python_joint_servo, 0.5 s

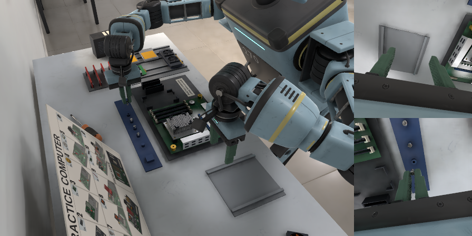R joints 115 23 -82 81 -96 95 -33, 580 -114 77, 0 0 -100, 100 1 0, 8. L joints 116 62 -71 121 96 -104 60, 432 292 153, 1 0 -100, 1 -100 0, 67. Torso joints 358. Base. Camera 739 734 732, -29 -69 -66, -92 40 -2
right.servo_j([2.004, 0.407, -1.432, 1.419, -1.678, 1.651, -0.575])
right.gripper.move(0.008)
left.servo_j([2.024, 1.085, -1.240, 2.112, 1.670, -1.810, 1.039])
left.gripper.move(0.067)
torso.move(0.358)
base.move(0.000, 0.000, 0.000)

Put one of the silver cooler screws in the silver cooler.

right.servo_j([2.021, 0.381, -1.411, 1.613, -1.644, 1.700, -0.355])
right.gripper.move(0.006)
